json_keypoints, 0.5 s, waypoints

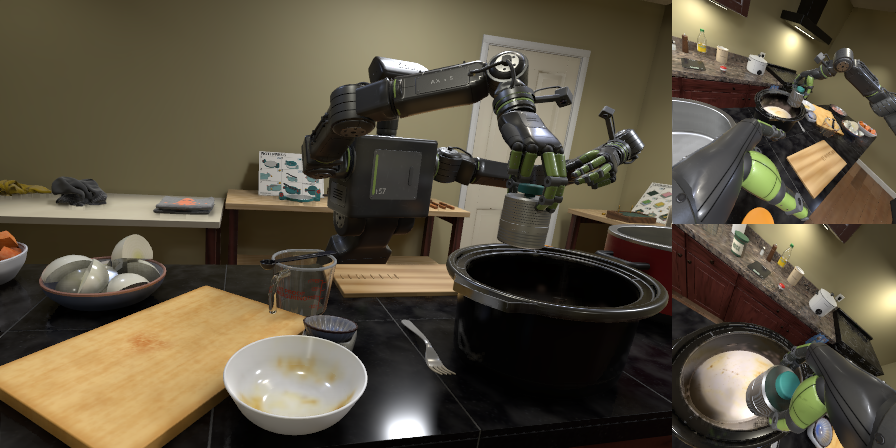R 653 -102 246, -1 0 -100, 96 -28 -1, 65, tips 9 7 124, 24 87 125, 6 88 125, -10 43 56, -22 41 51. L 441 270 269, -43 -75 -50, -87 49 0, 96, tips 15 12 123, 23 -101 126, 6 -106 125, -9 -40 66, -21 -39 60. Base. Camera 1109 -658 325, -88 42 -22, 41 91 8
{"right": {"points": [654.1, -102.6, 366.5, 611.9, -90.1, 247.0, 693.6, -114.1, 245.9], "thumb": [9.3, 7.2, 123.9], "index": [24.4, 87.1, 125.1], "middle": [6.2, 87.6, 125.1], "ring": [-10.3, 43.1, 56.0], "little": [-21.8, 41.3, 50.9]}, "left": {"points": [492.0, 360.8, 329.3, 390.4, 299.0, 269.2, 491.3, 241.9, 269.2], "thumb": [14.8, 12.5, 122.9], "index": [23.3, -101.5, 125.7], "middle": [6.4, -106.2, 125.1], "ring": [-9.5, -40.2, 66.2], "little": [-20.9, -39.2, 59.5]}, "base": [0.0, 0.0, 0.000]}

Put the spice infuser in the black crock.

{"right": {"points": [698.7, -152.7, 318.7, 666.0, -139.2, 198.8, 731.3, -165.1, 198.7], "thumb": [11.5, 32.0, 121.2], "index": [22.9, 76.3, 124.6], "middle": [6.4, 74.3, 122.7], "ring": [-10.6, 42.7, 55.6], "little": [-21.4, 41.3, 50.9]}, "left": {"points": [491.7, 360.9, 329.5, 390.1, 299.1, 269.3, 491.0, 242.0, 269.4], "thumb": [14.9, 12.6, 123.2], "index": [23.7, -105.7, 123.9], "middle": [6.3, -106.4, 125.1], "little": [-20.7, -39.2, 59.7]}}
